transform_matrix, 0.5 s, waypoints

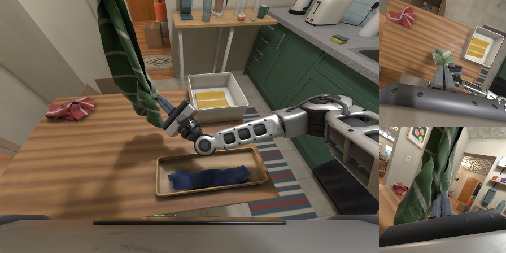R 428 97 1055, 69 69 23, 47 -66 58, 2. L 402 141 1332, 22 10 -97, 22 -97 -5, 2. Base. Head 0 54. Camera 113 0 1339, 58 0 -81, 0 -100 0
right matrix: -0.552 0.473 0.687 0.428 0.292 -0.662 0.691 0.097 0.781 0.581 0.227 1.055; gripper: 0.002
left matrix: 0.950 0.225 0.219 0.402 0.208 -0.973 0.098 0.141 0.235 -0.047 -0.971 1.332; gripper: 0.002
base: 0.000 0.000 0.000
head: 0.000 0.948

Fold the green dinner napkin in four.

right matrix: -0.552 0.474 0.686 0.428 0.291 -0.662 0.691 0.099 0.782 0.581 0.227 1.054; gripper: 0.001
left matrix: 0.949 0.226 0.219 0.402 0.209 -0.973 0.098 0.141 0.235 -0.047 -0.971 1.332; gripper: 0.000
